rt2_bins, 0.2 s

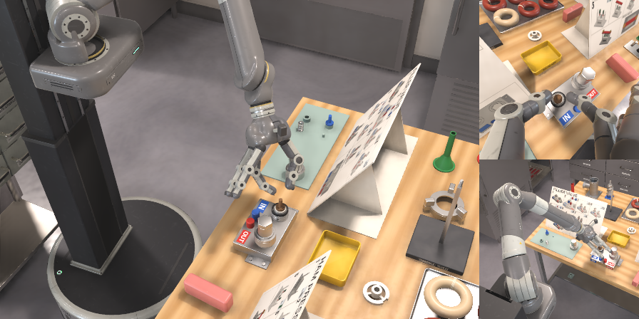R 658 -116 141, 41 -49 -77, -73 -69 5, 25, tips 0 -25 176, 30 125 156, 0 23 178, -30 124 157. Camera 958 -1055 1206, -28 65 -70, 93 36 -4

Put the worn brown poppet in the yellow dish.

0 130 125 118 129 128 128 213 128 128 128 128 128 128 128 128 128 128 128 128
